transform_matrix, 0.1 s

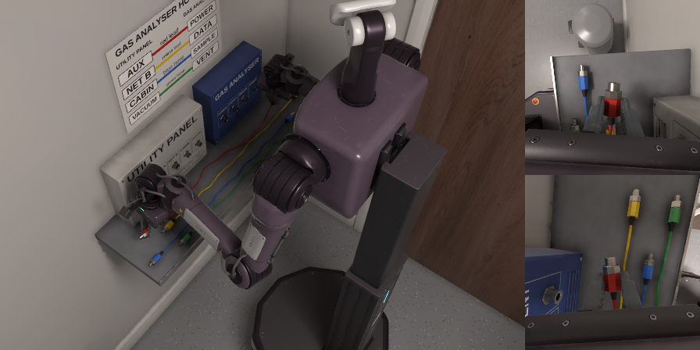R 483 -317 78, 17 -22 -96, -96 -24 -12, 21. L 466 314 75, 3 23 -97, 99 -13 0, 21. Base. Camera -293 791 1531, 35 -47 -81, -79 -61 1
right matrix: 0.202 -0.964 0.171 0.483 -0.947 -0.236 -0.217 -0.317 0.250 -0.118 -0.961 0.078; gripper: 0.021
left matrix: 0.126 0.992 0.029 0.466 0.964 -0.129 0.234 0.314 0.236 -0.002 -0.972 0.075; gripper: 0.021
base: 0.000 0.000 0.000

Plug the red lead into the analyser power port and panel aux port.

right matrix: 0.296 -0.940 0.172 0.482 -0.922 -0.328 -0.204 -0.304 0.248 -0.098 -0.964 0.090; gripper: 0.000
left matrix: 0.218 0.975 0.050 0.465 0.947 -0.224 0.231 0.306 0.236 -0.003 -0.972 0.087; gripper: 0.000
